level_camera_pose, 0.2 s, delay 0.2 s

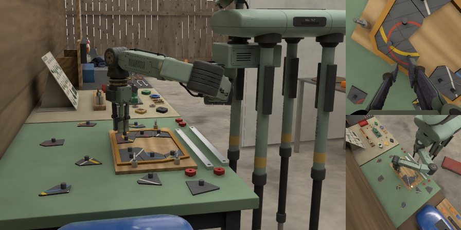R -189 362 1386, 0 100 0, 75 0 -66, 25. Base. Camera 428, 0 22 97, 100 0 0
R453590597500600500575500434025 B500500500

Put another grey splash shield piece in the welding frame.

R425591596500600500585500448025
